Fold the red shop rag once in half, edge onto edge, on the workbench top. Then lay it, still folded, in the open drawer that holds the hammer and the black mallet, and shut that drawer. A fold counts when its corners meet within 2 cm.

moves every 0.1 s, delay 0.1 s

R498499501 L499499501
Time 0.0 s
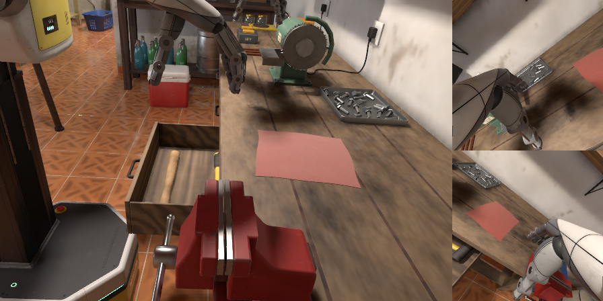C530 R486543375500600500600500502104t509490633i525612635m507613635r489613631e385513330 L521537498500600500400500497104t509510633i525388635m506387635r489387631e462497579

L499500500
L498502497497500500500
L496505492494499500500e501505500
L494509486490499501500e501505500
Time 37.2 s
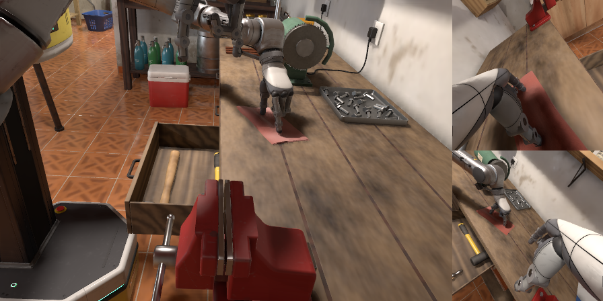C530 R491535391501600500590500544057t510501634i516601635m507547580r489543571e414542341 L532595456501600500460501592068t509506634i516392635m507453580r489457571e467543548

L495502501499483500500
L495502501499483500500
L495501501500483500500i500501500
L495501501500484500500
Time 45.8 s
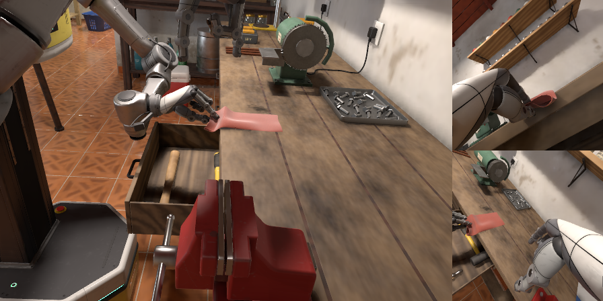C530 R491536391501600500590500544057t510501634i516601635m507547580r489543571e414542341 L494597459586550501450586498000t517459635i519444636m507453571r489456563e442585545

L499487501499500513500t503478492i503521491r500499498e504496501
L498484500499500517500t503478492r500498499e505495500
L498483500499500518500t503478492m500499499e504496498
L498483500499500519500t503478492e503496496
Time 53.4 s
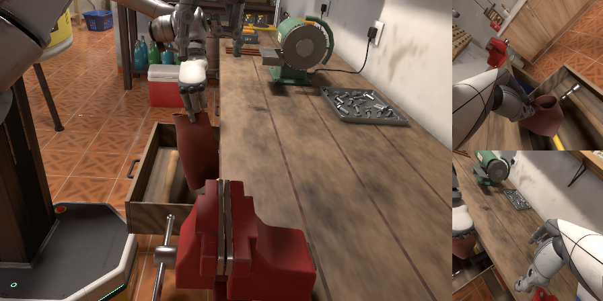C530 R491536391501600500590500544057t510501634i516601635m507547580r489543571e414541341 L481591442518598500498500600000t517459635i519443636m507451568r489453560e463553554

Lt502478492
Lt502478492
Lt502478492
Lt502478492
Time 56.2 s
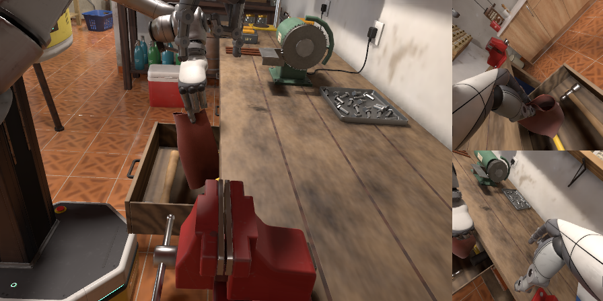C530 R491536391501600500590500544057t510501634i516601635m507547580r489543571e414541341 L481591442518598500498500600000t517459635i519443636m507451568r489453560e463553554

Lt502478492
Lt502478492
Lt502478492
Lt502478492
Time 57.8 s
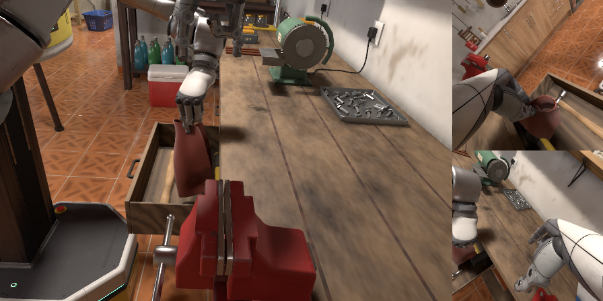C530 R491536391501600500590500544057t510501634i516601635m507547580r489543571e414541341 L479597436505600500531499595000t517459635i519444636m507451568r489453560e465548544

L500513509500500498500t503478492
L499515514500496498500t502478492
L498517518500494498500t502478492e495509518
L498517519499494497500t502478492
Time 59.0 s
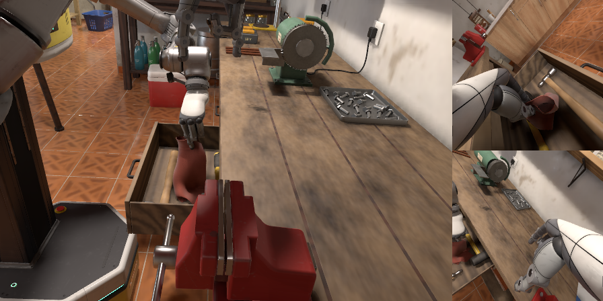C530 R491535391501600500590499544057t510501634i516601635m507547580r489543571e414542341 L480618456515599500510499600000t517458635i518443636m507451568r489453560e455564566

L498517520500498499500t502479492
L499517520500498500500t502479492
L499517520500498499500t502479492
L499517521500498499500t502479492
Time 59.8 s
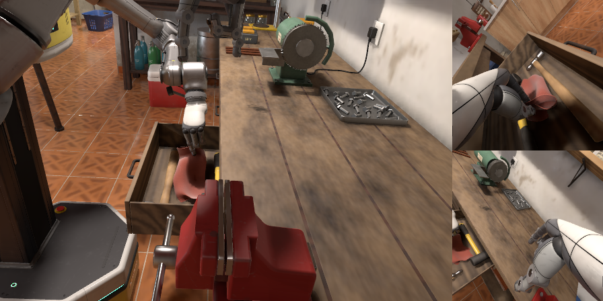C530 R491535391501600500590500544057t510501634i516601635m507547580r489543571e414542341 L481635474516599500502500600000t517458635i518443636m507451568r489453560e443572581

L498517520t502479492
L499516521500498500500t502479492
L499516521500498500500t502479492
L498516520499498499500t502479492
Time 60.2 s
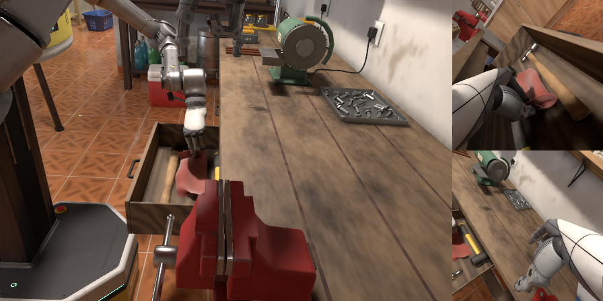C530 R491536391501600500590500544057t510501634i516601635m507547580r489543571e414542341 L481642483517599500499500600000t517458635i518443636m507451568r489453560e438574587

L498513516t502479492
L499506508500499500500t502479492
Lt502479492
Lt502479492
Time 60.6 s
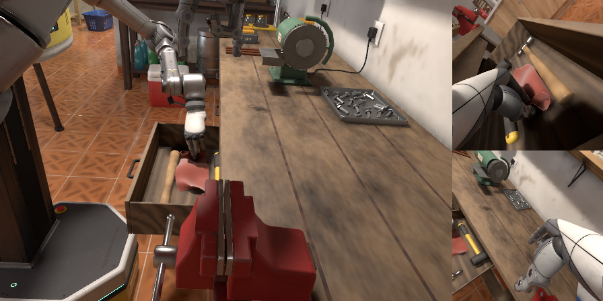C530 R491535391501600500590500544057t510501634i516601635m507547580r489543571e414542341 L481647488517599500498500600000t517458635i518443636m507451568r489453560e436575589

Lt502479492
L499499501t502479492
L499498500t502479492
L500485491500501500500t502479492
L501470479t502479492
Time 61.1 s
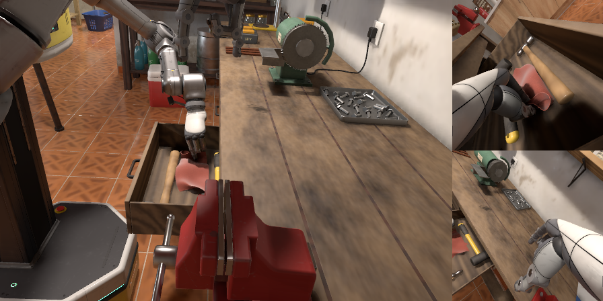C530 R491536391501600500590500544057t510501634i516601635m507547580r489543571e414542341 L481647488517599500497500600000t517458635i518443636m507451568r489453560e436575589

L501463474500502501500t502479492
L499463473500502502500t502479492
L499463474500502502500t502479492
L499462473t502479492
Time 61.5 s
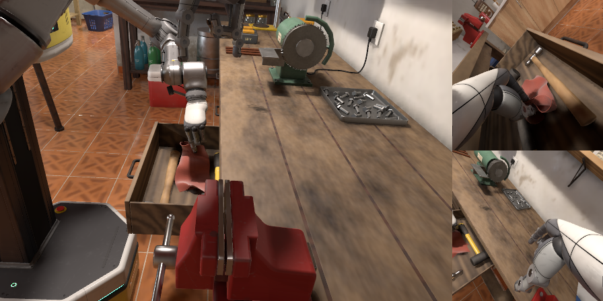C530 R491536391500600500590500544057t510501634i516601635m507547580r489543571e414542341 L481633477516599500500500600000t517458635i518443636m507451568r489453560e443571584

L499462473501502501500t502479492
L499462472501502502500t502479492
L500463473500502502500t502479492
L500463473499502502500t502479492
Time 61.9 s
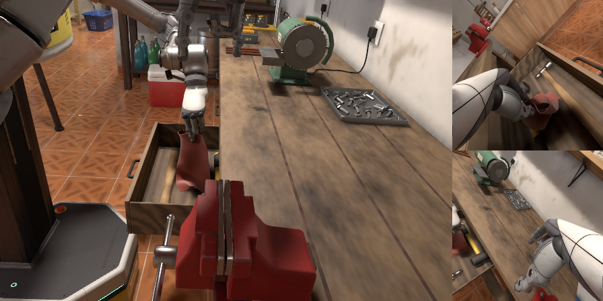C530 R491536391501600500590500544057t510501634i516601635m507547580r489543571e414542341 L480617465514599501503499600000t517458635i518443636m507451568r489453560e452564575

L500463473500502502500t502479492
L500463474500502502500t502479492
L499462473500502502500t502479492
L499463473500502502500t502479492
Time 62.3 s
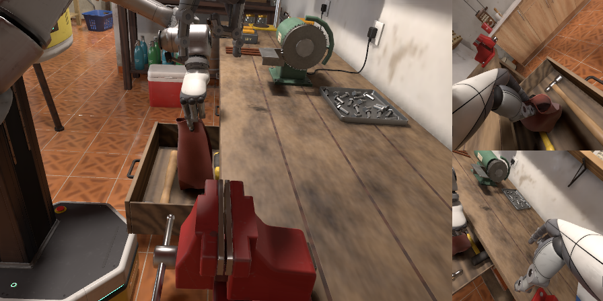C530 R491536391500600500590500544057t510501634i516601635m507547580r489543571e414542341 L480599452510599500506499600000t517458635i518443636m507451568r489453560e461553561

L500464472500502502500t502479492
L500467470499502502500t502479492
L500475472499502502500t502479492
L500485476t502479492
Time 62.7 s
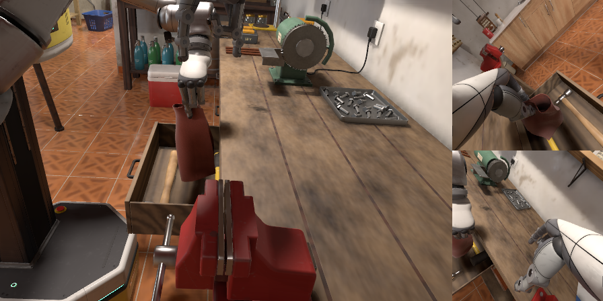C530 R491536391500600500590500544057t510501634i516601635m507547580r489543571e414541341 L479586440508600500509499600000t517458635i518443636m507451568r489453560e465546551

L500492478t502479492
L500495478t502479492
L500497478t502479492
L500497480t502479492
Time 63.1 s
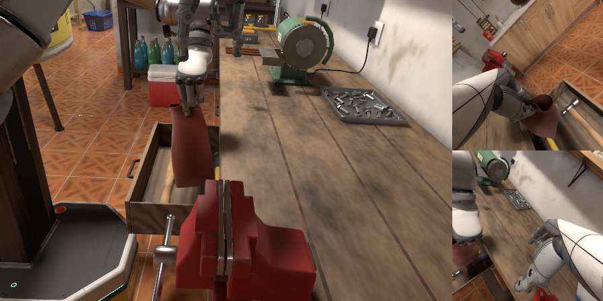C530 R491536391500600500590500544057t510501634i516601635m507547580r489543571e414541341 L479582428506600500510499600000t517458635i519443636m507451568r489453560e467542538

L500498488t502479492
Lt502479492
L499499501t502479492
Lt502479492
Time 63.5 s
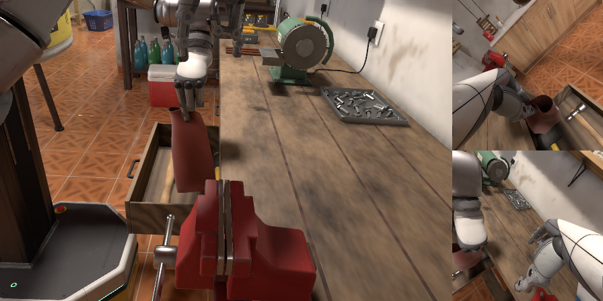C530 R491536391501600500590500544057t510501634i516601635m507547580r489543571e414541341 L479581424506600500510499600000t517458635i519443636m507451568r489453560e467541535

Lt502479492
Lt502479492
Lt502479492
Lt502479492
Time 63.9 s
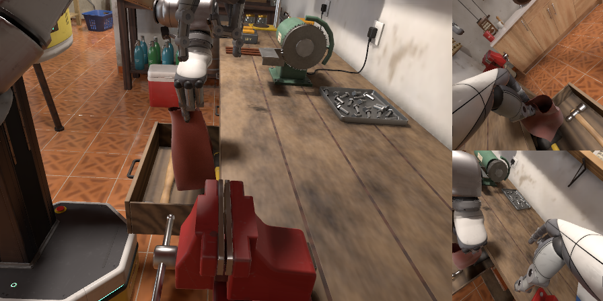C530 R491536391501600500590500544057t510501634i516601635m507547580r489543571e414541341 L479581424507600500510500600000t517458635i519443636m507451568r489453560e467542535

Lt502479492
Lt502479492
Lt502479492
Lt502479492
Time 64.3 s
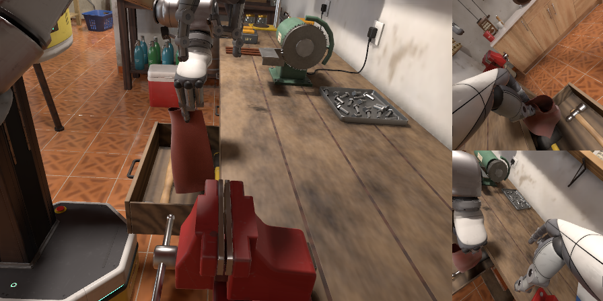C530 R491536391501600500590500544057t510501634i516601635m507547580r489543571e414541341 L479581424507600500510500600000t517458635i519443636m507451568r489453560e467542535

Lt502479492
Lt502479492
Lt502479492
Lt502479492
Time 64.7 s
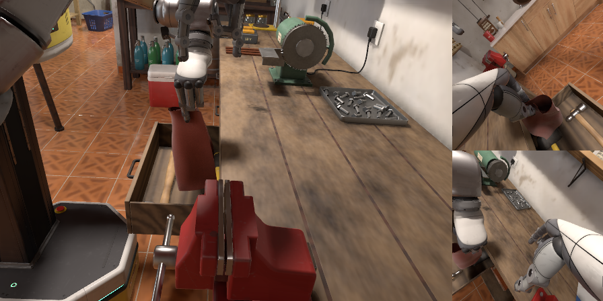C530 R491536391501600500590500544057t510501634i516601635m507547580r489543571e414541341 L479581424507600500510500600000t517458635i519443636m507451568r489453560e467542535

Lt502479492
Lt502479492
Lt502479492
R498499500 L499498500t502479492
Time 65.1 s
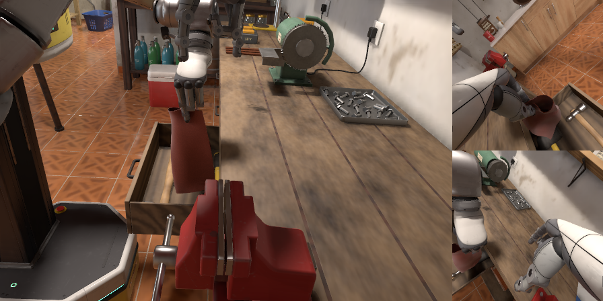C530 R491536391501600500590500544057t510501634i516601635m507547580r489543571e414541341 L480581424507600500510500600000t517458635i519443636m507451568r489453560e467542535

R497495485500499500500 L499493492t502479492
R495490465500497500500 L500487481500499500500t502479492
R493487453500496500500 L500483474t502479492
R492487451500496500500 L500482472t502479492
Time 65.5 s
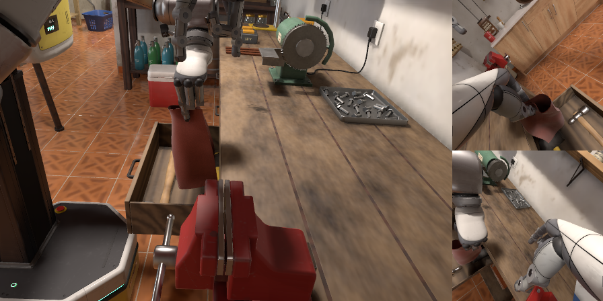C530 R490534384501600500589500546057t510501634i516601635m507547580r489543571e411540339 L480579420506600500509500600000t517458635i519443636m507451568r489453560e467539530

R493487453499496500500e478481487 L501484473500499499500t502479492
R494487454499496500500e480478488 L501488474t502479492
R493486453499496500500e488484493 L500491472t502479492
R493487454499496500500e492486495 L500495470t502479492e494483467
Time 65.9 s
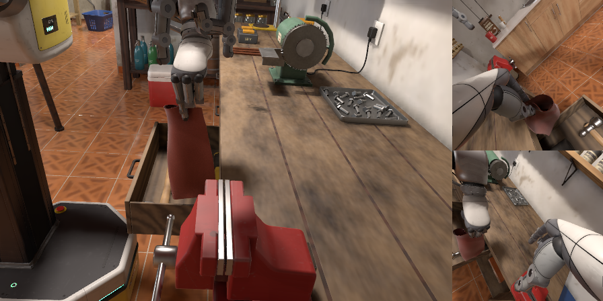C530 R486529362501600500586499551057t510501634i516601635m507547580r489543571e401534334 L480573407507600501508499600000t517458635i519443636m507451568r489453560e465534518

R495492469e493487496 L501499469t502479492e494475467
R497496489e497493498 L501501471t502479492e492475469
L500506476t502479492e491481472
R499498503 L501513482t502479492e491488475
